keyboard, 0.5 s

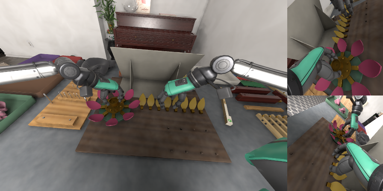R 127 314 261, 0 100 0, -99 0 12, 33, tips 15 23 125, 24 71 126, 6 71 125, -10 40 66, -21 40 59. L -123 349 307, -1 100 0, -81 0 -58, 38, tips 15 -20 124, 24 -73 125, 7 -74 125, -10 -43 56, -22 -41 51. Base. Camera 430, 4 70 71, 100 -6 0

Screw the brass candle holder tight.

L> w1 e30 x15
